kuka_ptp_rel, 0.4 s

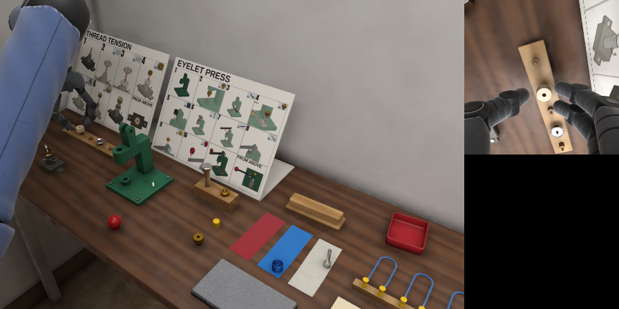R joints 123 -22 -116 71 -67 42 -160, 687 376 62, -2 -7 -100, 95 -31 1, 35, tips 0 -29 177, 15 28 178, -15 29 178. Torso joints 456. Base. Camera 103 -750 763, 63 51 -58, 63 -78 0

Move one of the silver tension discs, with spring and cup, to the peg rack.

PTP_REL {A1 0.46, A2 -0.01, A3 0.07, A4 -0.23, A5 -0.25, A6 0.54, A7 -0.31}
GRIP(35.7)
